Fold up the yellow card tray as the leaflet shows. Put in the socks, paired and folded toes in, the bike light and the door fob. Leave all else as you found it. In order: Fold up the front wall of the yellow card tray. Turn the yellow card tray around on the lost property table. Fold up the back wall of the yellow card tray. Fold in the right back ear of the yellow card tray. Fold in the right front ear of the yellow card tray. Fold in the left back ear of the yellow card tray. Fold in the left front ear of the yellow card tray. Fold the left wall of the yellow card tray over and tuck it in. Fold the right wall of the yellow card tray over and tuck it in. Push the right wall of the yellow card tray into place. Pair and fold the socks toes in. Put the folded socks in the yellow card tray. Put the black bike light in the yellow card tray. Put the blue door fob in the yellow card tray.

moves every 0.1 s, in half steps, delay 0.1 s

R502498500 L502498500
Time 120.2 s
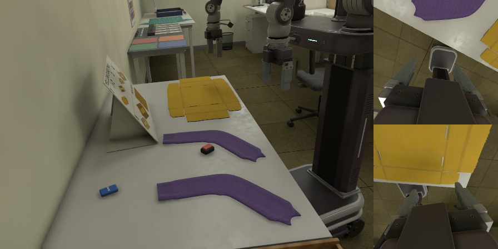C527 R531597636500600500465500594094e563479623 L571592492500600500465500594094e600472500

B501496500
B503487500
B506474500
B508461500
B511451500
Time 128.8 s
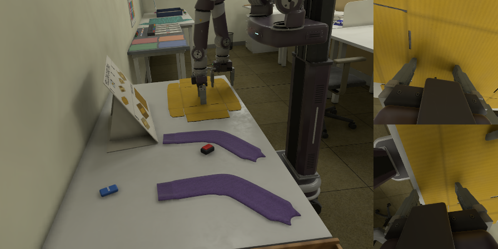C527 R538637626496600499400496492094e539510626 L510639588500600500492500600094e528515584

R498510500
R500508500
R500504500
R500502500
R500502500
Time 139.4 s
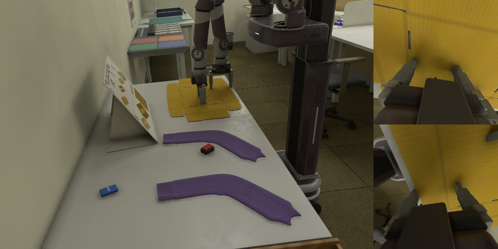C527 R536638626497600500400497492094e538512626 L509639589500600500492500600094e528515584

R492486498
R492492498
hold
hold
hold
R506504500
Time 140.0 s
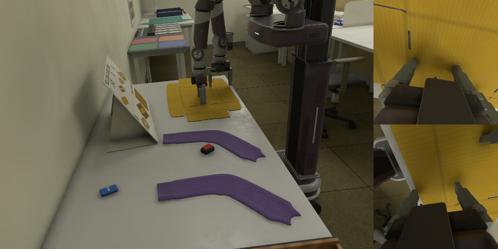C527 R535636626496600499400496492094e538510627 L509639589500600500492500600094e528515584

R510508502
R510512502
R504514500
hold
hold
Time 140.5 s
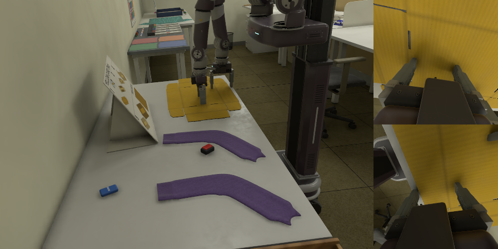C527 R537639626497600500400497492094e538512626 L509639589500600500492500600094e528515584

hold
hold
hold
R496500500
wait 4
R500502500
hold
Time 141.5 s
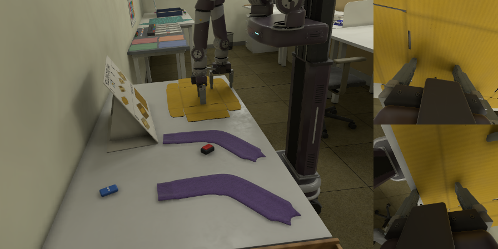C527 R537639626496600500400496492094e538512626 L509639589500600500492500600094e528515584

R498502500
R498502500
R498504500
hold
R498500500
hold
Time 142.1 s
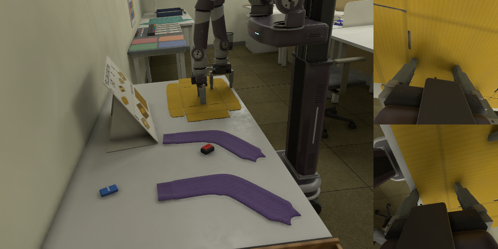C527 R537640626497600500400497492094e538513626 L509639589500600500492500600094e528515584

hold
R500500500
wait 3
R498500500
R496500500
hold
R496500500
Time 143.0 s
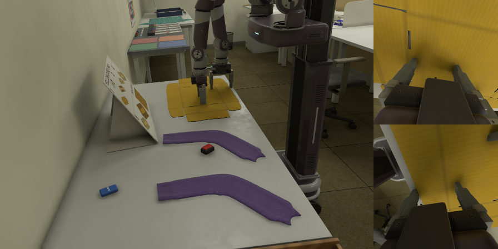C527 R537640626496600500400496492094e538513626 L509639589500600500492500600094e528515584

R496500500
hold
R496498500
R494498500
hold
hold
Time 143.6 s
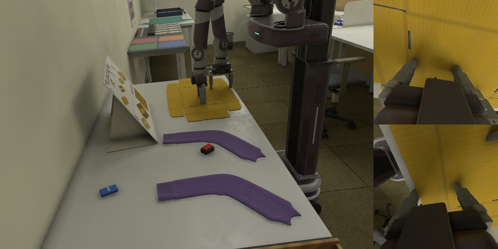C527 R536639626497600500400497492094e537512626 L509639589500600500492500600094e528515584

R492500498
hold
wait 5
R492496498
hold
R490494500
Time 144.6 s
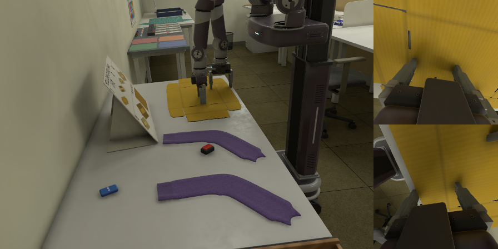C527 R536639626497600500400497492094e537512626 L509639589500600500492500600094e528515584

R490494500
R492494498
L506524498
hold
hold
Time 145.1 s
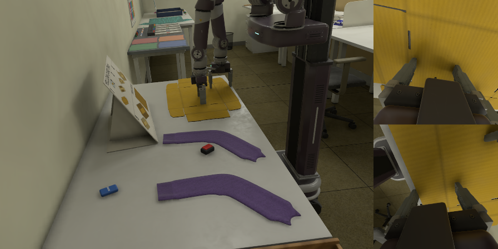C527 R536638626497600500400497492094e537511626 L509639589500600500492500600094e528515584

R492498498
R490498498
R488496498
R488492496
R488488496
R488482496
R486480496
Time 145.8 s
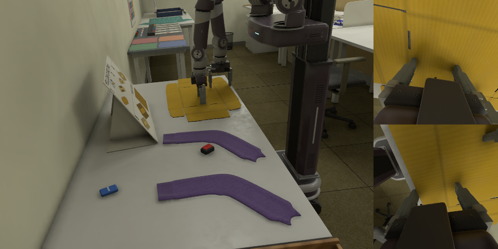C527 R535637626497600500400497492094e537509627 L509639589500600500491500600094e528515584

R486478496
R494480500
R492478498
R490484498
R492492498
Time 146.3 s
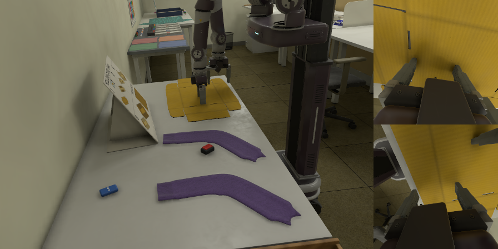C527 R533631626496600499400496492094e538504628 L509639589500600500492500600094e528515584

hold
hold
L506520498
L506514498
L506510498
L506508498
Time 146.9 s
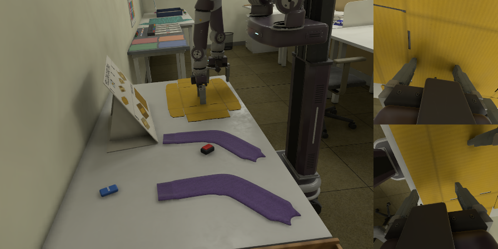C527 R532631626497600499400497492094e538504628 L509639589500600500492500600094e528515584

L506506498
hold
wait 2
L502506496 B498500500
L498506496 B496499500
L496506494 B495499500
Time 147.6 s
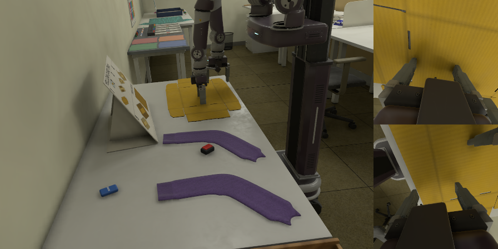C527 R533631626497600500400497492094e539504628 L509639589500600500492500600093e529515584

L492506494 B493499500
L488506494 B491498500
L484506492 B490497500
L482506492 B489497500
L480506491 B487498500
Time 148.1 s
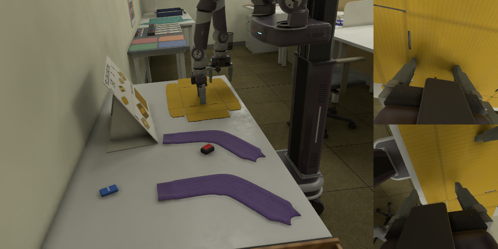C527 R537630627497600500400497492094e543504630 L509639588500600500492500600094e532516584

L476506491 B486498500
L476506491 B485497500
L474506489 B484496500
L474506489 B484496500
L474506489 B484497500
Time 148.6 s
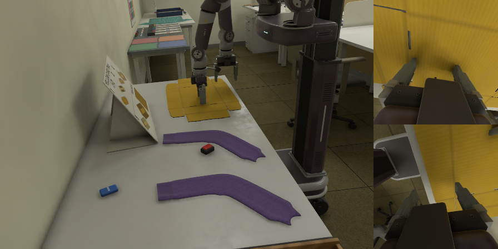C527 R546631630497600500400497492094e551504632 L509639589500600500492500600094e538519584

L474506489 B483497500
L474506489 B483497500
L476506489 B484497500
L476506489 B485497500
L476506489 B485497500
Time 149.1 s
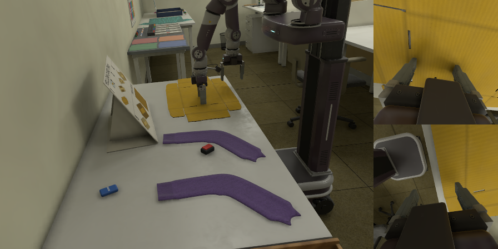C527 R553630632497600500400497492094e559504634 L510639588500600500492500600094e545522584

L478506491 B486497500
L480506491 B487497500
L484506494 B488497500
L486506494 B490498500
L490506496 B492498500
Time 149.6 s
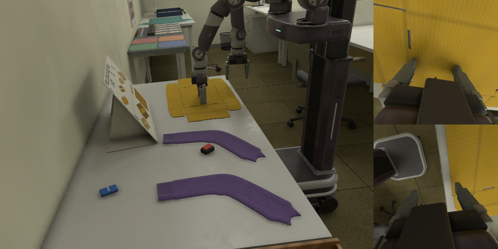C527 R560631634497600500400497492094e566504636 L510639589500600500492500600094e551526584

L492506496 B493499500
L494506496 B495499500
B497499500
L502506498
hold
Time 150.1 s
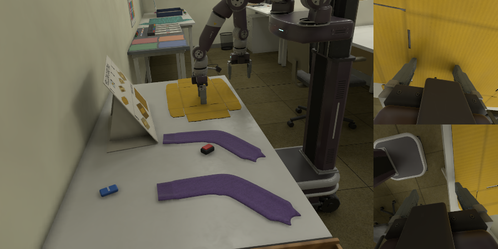C527 R562631634497600500400497492094e568504637 L510639589500600500492500600094e553527584

hold
L508506500
L514506504
L520506509
L526508511
L530508511
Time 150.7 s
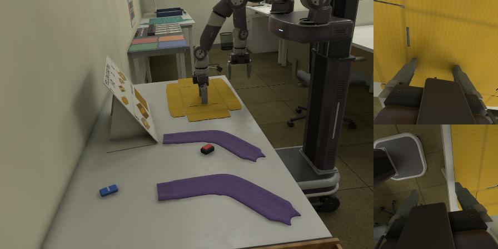C527 R562631634497600500400497492094e568504637 L512639590500600500492500600094e553525585

L534508511500502498500
L534508513
L534508515500502500500
L536508515
L536508513
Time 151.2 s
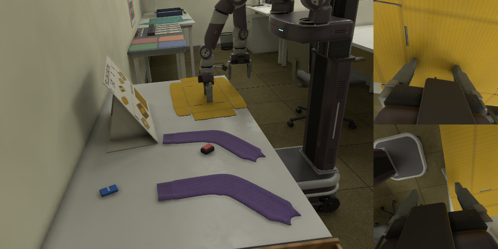C527 R562631634497600500400497492094e568504637 L520639593499600500493500600094e554522588

L536508513500502498500
L532508513
L530508511
L526508509
L522508507
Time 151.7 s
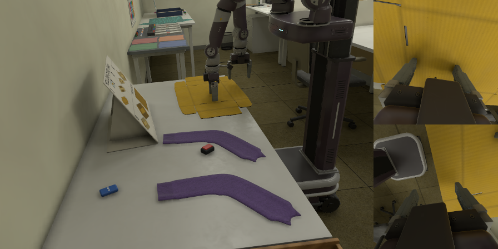C527 R562631634497600500400497492094e568504637 L525639596499600500494500600094e556519590

hold
hold
hold
L508510500
L508516500
L508520500
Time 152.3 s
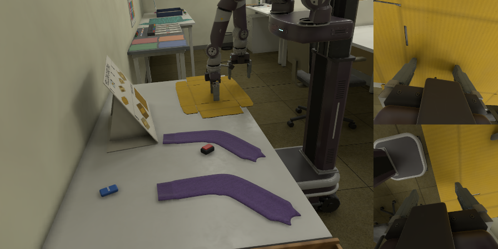C527 R562631634497600500400497492094e568504637 L526639596499600500494500600094e556519590

L508522500
L508522500500502498500
hold
hold
R498498500500500504500
R498498500500500508500 L508524500
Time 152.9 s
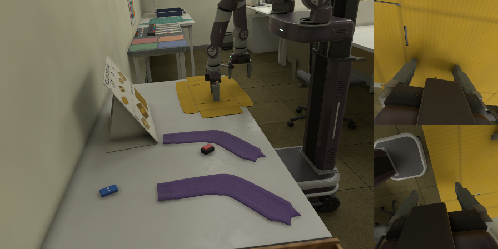C527 R562631634496600500400496492094e568504637 L526639596500600500494500600094e556519590

R496500502498500512500
R494500502498498514500
R494500502498498514500
R494500502500500516500
R492500502500500516500
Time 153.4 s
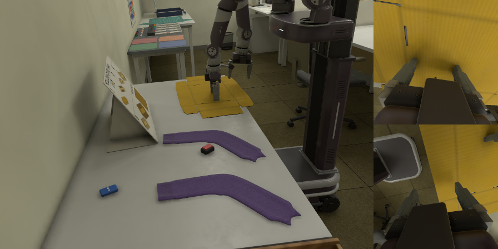C527 R561631635485599498402485491094e569504635 L526639596500600500494500600094e556520590

R492498502498498518500
R490498502498498518500
R492498502497500520500
R490498502497500520500
R490498502497498520500
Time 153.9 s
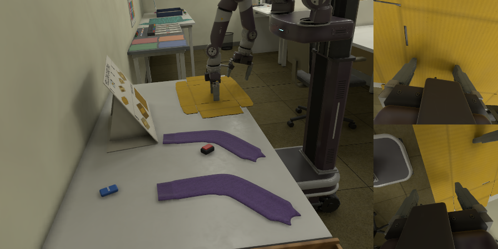C527 R559630635469595497406468491094e572507633 L526639596500600500494500600094e556520590

R490500502497498520500
R490500502497498520500
R490500502497500520500
R490500502497500520500
R490500502499500520500
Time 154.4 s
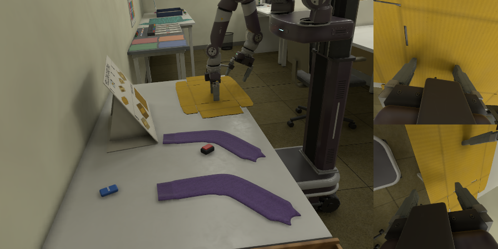C527 R557630636452588494413452491094e574512631 L526639596500600500494500600094e556520590

R490502500500498518500
R490514502500498512500
R488526502
R486530500
R484526496
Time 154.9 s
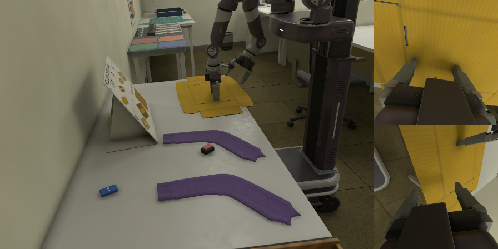C527 R554634636443582494419443490094e574520629 L526639596500600500494500600094e556520590

R480514495
R476502495
hold
R494500500
hold
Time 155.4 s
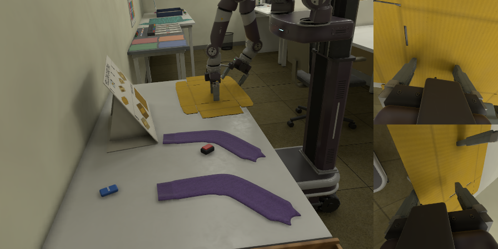C527 R549637635443582494419443490094e572521631 L526639596500600500494500600094e556520590

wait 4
R502500500
hold
R500500500
hold
hold
R496492502498500500500
R492486502
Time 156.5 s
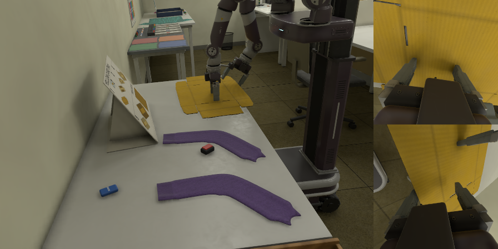C527 R550636635443582493419443490094e572521631 L526639596500600500494500600094e556520590

R492482502
R490480498500500502500
R490480498
R488480498
R486480498
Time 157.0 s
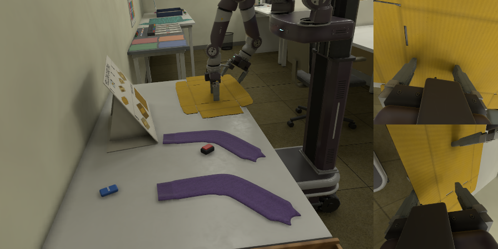C527 R549631635443582493418443490094e572516632 L526639596499600500494500600094e556520590

R484480498
R484480498
R484482496
R488488496 L508526498
hold
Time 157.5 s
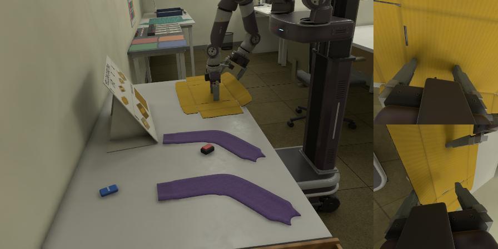C527 R547628635444582493418443490094e572512634 L526639596499600500494500600094e556520590

hold
R488492496
R484486496
R480482493
R478482493500500504500
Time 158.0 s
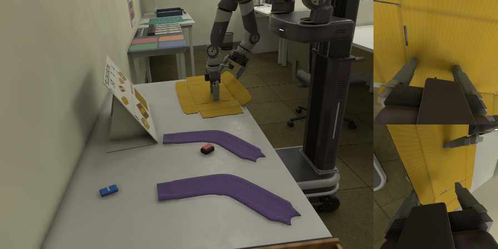C527 R546626635444582493418443490094e571510634 L526639596499600500494500600094e556520590

R476480493
R474478493
R472478493
R472478493
R470478493
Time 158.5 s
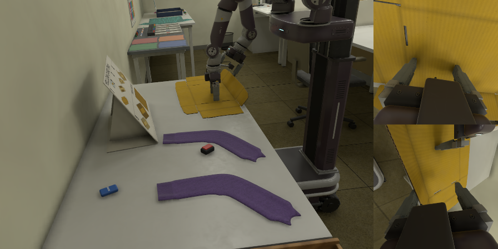C527 R541620635443582493419443490094e571504636 L526639596500600500494500600094e556520590

R466480493
R464484493
R464488493
R462492493
R462494493
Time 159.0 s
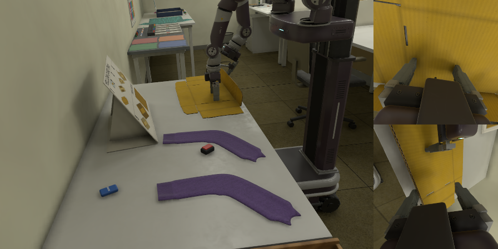C527 R534618634443582493419442490094e569502639 L526639596500600500494500600094e556520590

R464498493
R464502493
R466506493
R468508495
R470508495
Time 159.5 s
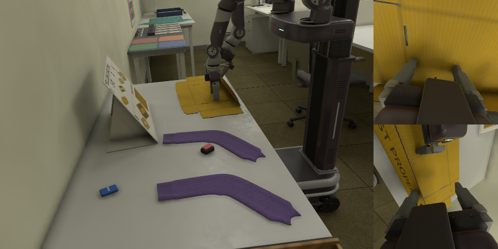C527 R526619633443582493419443490094e566503640 L526639596499600500494500600094e556520590

R472510495
R476510495
R482508496
R488504496
hold
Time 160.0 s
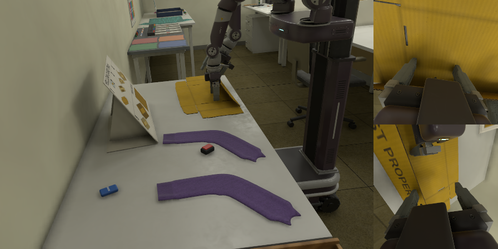C527 R523621632443582493419443490094e565505641 L526639596500600500494500600094e556520590

hold
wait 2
R500496498
R510490498
R518488498
R524488501
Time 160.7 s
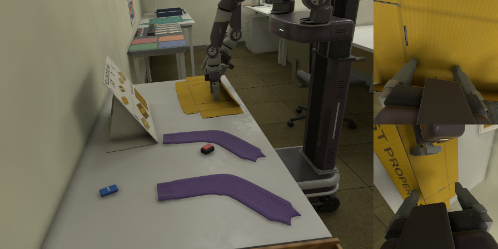C527 R524620632443582493419442490094e566504640 L526639596500600500494500600094e556520590

R528490501
R532494501
R532496503
R530500503
R526502501
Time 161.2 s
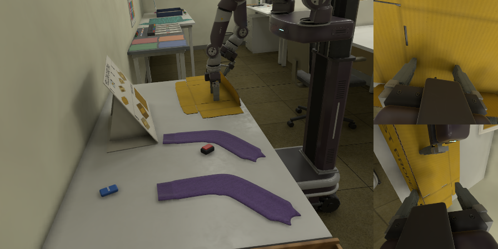C527 R533617633442581493419442490094e569502638 L526639596500600500494500600094e556520590

R520504501
R510504500
R502502500
hold
hold
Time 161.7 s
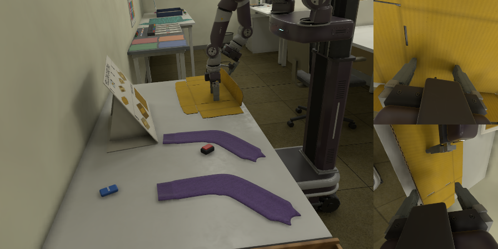C527 R536618633442581493419442490094e570502637 L526639596500600500494500600094e556520590

hold
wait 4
R488498500500500498500
R478498501
R468498499
R466500497
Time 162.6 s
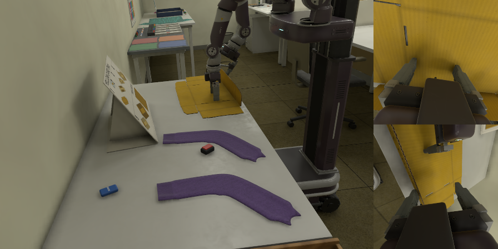C527 R533618633443582493419443490094e569501639 L526639596500600500494500600094e556520590

R462504493500498500500
R462508493
R462514495
R464518495
R468522495
